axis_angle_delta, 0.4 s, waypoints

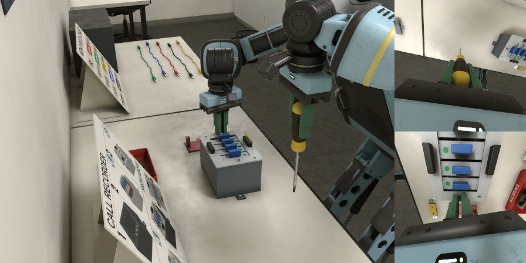R 478 -66 118, 0 1 -100, 97 26 0, 8. L 435 313 312, -1 0 -100, 1 -100 0, 29. Base. Camera 794 965 702, -20 -85 -48, -97 25 -4

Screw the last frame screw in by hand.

right position: 0.0 0.0 0.0; rotation: 0.02 -0.05 -1.00 0.5; gripper: 1.5
left position: 0.0 0.0 0.0; gripper: 0.0
base: 0.0 0.0 0.0
